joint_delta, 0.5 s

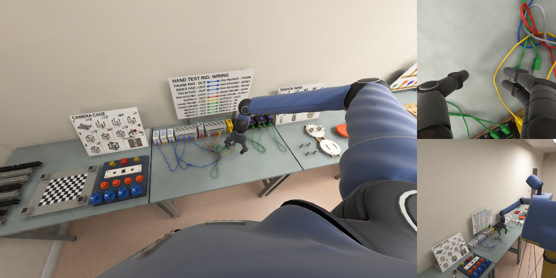R joints 77 52 -106 109 -67 -17 100, 630 -321 53, 0 0 -100, 71 70 0, 71, tips 0 -50 177, 15 43 174, -15 44 174. Torso joints 872. Base. Head -12 52. Camera 130 -24 881, 60 -12 -79, -21 -98 0

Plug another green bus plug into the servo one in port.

R513463506482485516555464t500518482i500483487m500482486 B500500500
